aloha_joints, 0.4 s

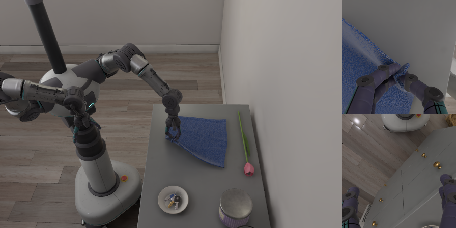R joints 156 18 46 111 -32 -67 -36, 268 -74 181, 0 0 -100, 0 100 0, 83, tips 0 -50 96, 8 49 97, -8 49 97. L joints 132 -2 -12 79 32 -47 22, 440 189 83, 21 -20 -96, -67 -74 1, 0, tips 0 4 96, 8 -4 97, -8 -5 98. Torso joints 251. Camera 1026 -302 1009, -54 44 -72, 67 74 -4
[2.310, -0.039, -0.214, 1.382, 0.562, -0.827, 0.377, 0.00, 0.000, 0.004, 0.096, 0.008, -0.004, 0.097, -0.008, -0.005, 0.098, 2.716, 0.308, 0.806, 1.931, -0.560, -1.173, -0.622, 1.00, 0.000, -0.050, 0.096, 0.008, 0.049, 0.097, -0.008, 0.049, 0.097, 0.251]

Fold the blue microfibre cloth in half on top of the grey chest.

[2.620, 0.428, -0.174, 1.757, 0.595, -0.600, -0.059, 0.00, 0.000, -0.026, 0.068, 0.008, 0.021, 0.078, -0.008, 0.024, 0.078, 2.716, 0.308, 0.807, 1.931, -0.560, -1.173, -0.621, 1.00, 0.000, -0.050, 0.096, 0.008, 0.049, 0.097, -0.008, 0.049, 0.097, 0.251]
